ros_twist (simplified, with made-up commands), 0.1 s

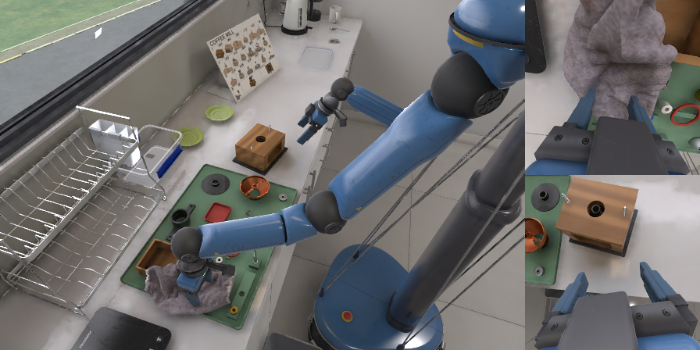R 495 -96 972, 48 21 -85, 41 -91 0, 94. L 471 566 888, 0 0 -100, 18 -98 0, 60. Base. Camera 132 825 1737, 35 -61 -71, -86 -51 1

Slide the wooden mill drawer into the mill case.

right_twist: {linear: {x: 0.000, y: 0.000, z: 0.000}, angular: {x: 0.00, y: 0.00, z: 0.00}}
right_gripper: {position: 0.094}
left_twist: {linear: {x: 0.002, y: 0.000, z: -0.019}, angular: {x: -0.02, y: 0.03, z: 0.00}}
left_gripper: {position: 0.057}
cmd_vel: {linear: {x: 0.000, y: 0.000}, angular: {z: 0.00}}
